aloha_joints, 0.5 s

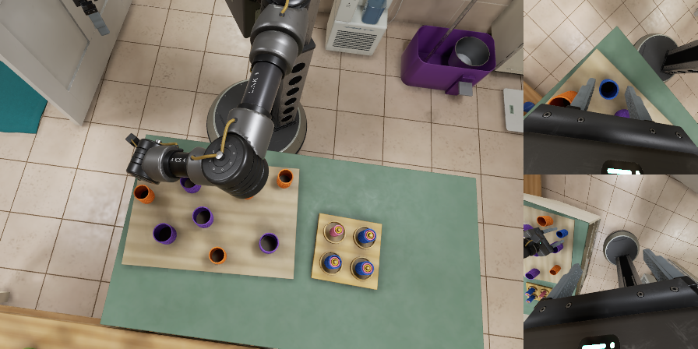R joints 134 -9 -108 86 -67 45 -173, 453 60 428, 0 0 -100, 0 -100 0, 110. L joints 93 55 -122 101 -44 12 -132, 487 330 93, 2 -39 -92, -100 -5 0, 54. Torso joints 875. Camera 363 748 1101, -14 -25 -96, -91 41 3
[1.616, 0.957, -2.124, 1.756, -0.763, 0.208, -2.297, 0.49, 2.347, -0.159, -1.883, 1.499, -1.169, 0.794, -3.012, 1.00, 0.875]

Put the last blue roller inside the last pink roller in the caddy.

[1.518, 0.926, -2.128, 1.688, -0.693, 0.186, -2.337, 0.49, 2.347, -0.159, -1.882, 1.500, -1.169, 0.794, -3.011, 1.00, 0.875]
